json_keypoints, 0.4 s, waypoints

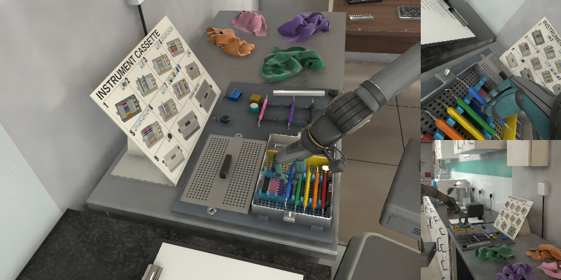R 373 299 52, -6 -2 -100, 96 28 -7, 5, tips 12 31 104, 17 48 105, 4 48 105. Base. Camera 189 779 642, 48 -57 -67, -82 -56 -11
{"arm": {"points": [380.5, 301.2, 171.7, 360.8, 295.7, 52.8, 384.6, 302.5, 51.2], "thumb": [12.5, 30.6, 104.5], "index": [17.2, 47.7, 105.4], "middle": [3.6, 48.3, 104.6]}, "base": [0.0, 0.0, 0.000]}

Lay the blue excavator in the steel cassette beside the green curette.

{"arm": {"points": [379.7, 298.9, 166.1, 361.7, 295.3, 47.1, 380.8, 301.0, 45.7], "thumb": [13.5, 41.2, 100.7], "index": [17.3, 40.5, 102.9], "middle": [3.7, 44.7, 103.0]}, "base": [0.1, 0.0, 0.000]}
